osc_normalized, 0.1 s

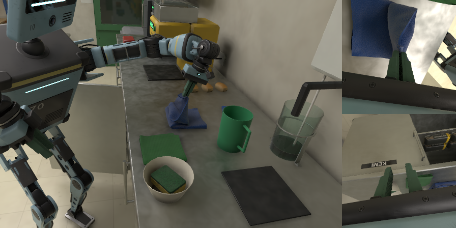R 423 -184 131, 29 37 -88, -78 62 0, 26. L 551 381 128, -24 -25 -94, -68 -65 35, 3. Camera 944 -434 568, -42 74 -52, 85 53 8

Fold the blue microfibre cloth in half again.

[0.000, 0.000, 0.000, 0.000, 0.000, 0.000, 0.52, 0.032, 0.040, -0.042, 0.000, 0.000, 0.000, 1.00]
